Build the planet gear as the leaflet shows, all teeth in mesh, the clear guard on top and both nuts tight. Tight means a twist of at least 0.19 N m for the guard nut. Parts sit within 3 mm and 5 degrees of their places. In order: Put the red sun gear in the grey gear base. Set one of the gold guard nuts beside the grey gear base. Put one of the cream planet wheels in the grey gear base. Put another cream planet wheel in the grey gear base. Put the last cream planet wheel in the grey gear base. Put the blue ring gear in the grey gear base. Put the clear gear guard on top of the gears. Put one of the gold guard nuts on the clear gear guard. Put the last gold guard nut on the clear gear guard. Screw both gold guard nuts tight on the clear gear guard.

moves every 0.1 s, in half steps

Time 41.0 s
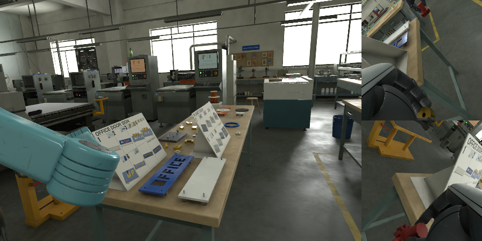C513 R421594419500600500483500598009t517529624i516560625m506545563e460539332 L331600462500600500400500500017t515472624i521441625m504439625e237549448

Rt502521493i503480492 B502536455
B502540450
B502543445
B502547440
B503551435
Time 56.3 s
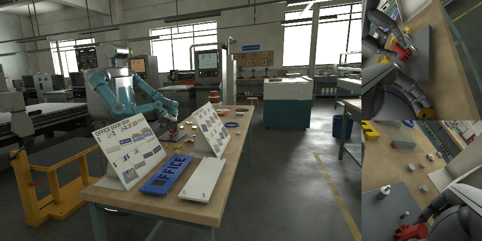C513 R481614647500600495600500492010t513528624i520561625m506545563e392566618 L481624689500600500492500600018t516473625i521441625m504438625e441563770

R500488500t498499500i501501500 L500496500t500502500i500497500m500498500
R500472500t499498500i501502500 L500488500t500503500i500497500m500497500
R500458500t501492500i499510500m500499504 L500476500t500508499i500489500m500491499
R501450497t503488500i497516500m500499507 L499464503t500512500i500484501m500486500
R508436491t503484501i496519501m500499507 L501452502t500515500i500481500m500483500
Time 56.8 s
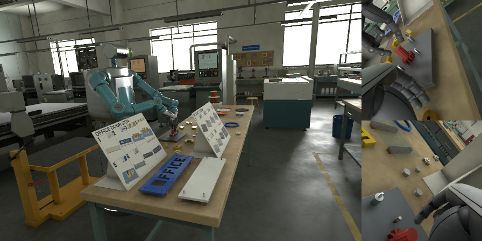C513 R481606647500600495600500491022t512520624i520571625m506544567e393564617 L481620689500600500492500600037t515481624i521430625m504428625e442562772

R519422481500504500500t502483501i496519501m500500506 L503444503t500517500i500481500m500482500
R531410471502508499500t501483500i497518500m500500504 L512434511500498500500t500517500i500482500m500483500
R538402462503510501500t501486500i498514499m500500503 L527424525500490500500t500518499i500482500m500483500
R541400459503510501500 L546420544500480500500t500515498i500484499m500483500
R543402459502510499500e546440492 L565428565501470502500
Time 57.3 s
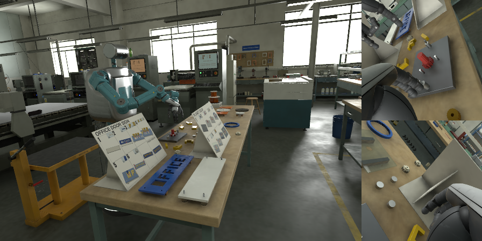C513 R489582639499600496599500485059t515497624i516597625m506543574e402554615 L486602695501600500485500599094t515508624i522399625m504400626e446556779

R541404459502510499500 L581434575498464501500i500496499
R541408457502508499500 L585436575498462501500t500502500
R534420464502508499500 L585436575500460500500e516458535
R526438470502506499500 L584438576502460499500
R517462482502504499500 L584438578500462500500
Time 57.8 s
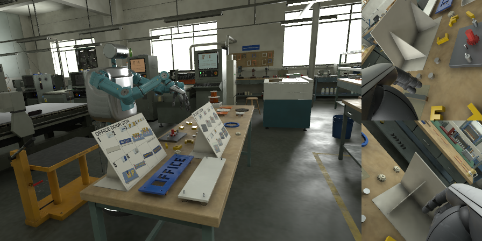C513 R499560630499600499597500478060t515496624i516597625m506543574e411539615 L508584715500600500452500587096t515512623i522395624m504394625e450546789

R508484491500502500500 L587438579500462500500
L589438579500462500500
L587440579500462500500
L585440580502462499500
L585440580502462499500
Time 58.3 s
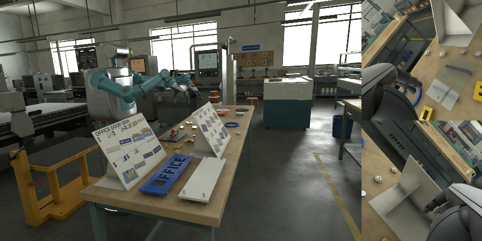C513 R500558629499600499597500477060t515496624i516597625m506543574e412537615 L531568737500600499424500565096t515512623i522395624m504394625e454535791

L573448569502466499500
L555462552501474497500
L533476531501484497500
L514490512
hold
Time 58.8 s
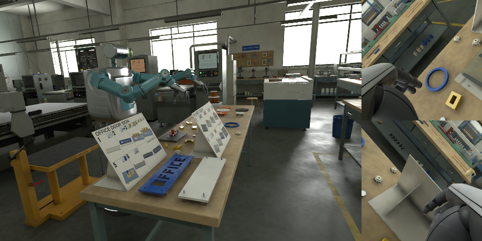C513 R500558629499600499597500477060t515496624i516597625m506543574e412537615 L543559749500600500413500549096t515512623i522395624m504394625e458527787

hold
L500500500500500500500
hold
hold
B502502497
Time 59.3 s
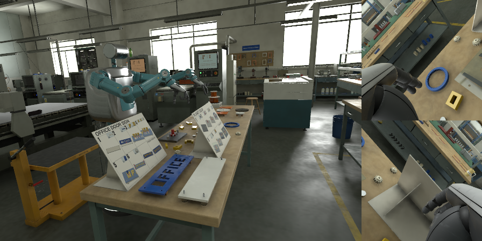C513 R500558629499600499597500477060t515496624i516597625m506543574e412537615 L543559749500600500413500549096t515512623i522395624m504394625e458527787

B506507487
B513513474
B521520460
B528526449
B532530440
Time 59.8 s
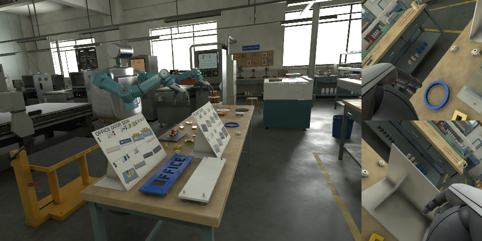C513 R500558618499600499594500465060t515496624i516597625m506543574e411537614 L557559732500600500419500559096t515512623i522395624m504394625e477527780

B535533433
B538535429
B539535428
B538534429
B536532433
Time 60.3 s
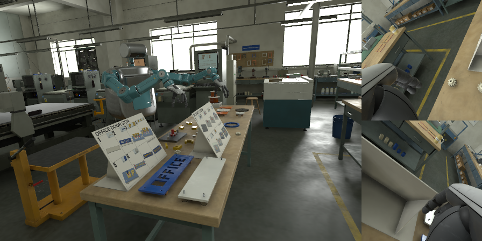C513 R497558596499600499583500444060t515496624i516597625m506543574e409537614 L580559693500600500436500577096t515512623i522395624m504394625e517527756

B532529440
B526525450
B520520461
B514514473
B507507486
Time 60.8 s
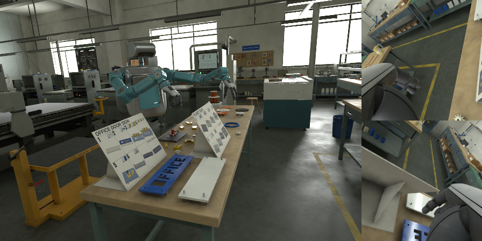C513 R490558578499600499569500428060t515496624i516597625m506543574e408537614 L591559656500600500453500588096t515512623i522395624m504394625e539527734

hold
hold
hold
hold
hold
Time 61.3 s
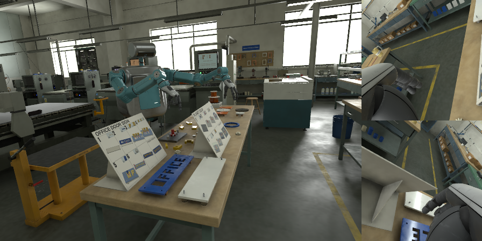C513 R489558578499600499569500428060t515496624i516597625m506543574e408537614 L591559655500600500454500589096t515512623i522395624m504394625e540527734

hold
hold
hold
R500508500e503512503 L500508500e500512497
R500520500e506528502 L500520500e499528494
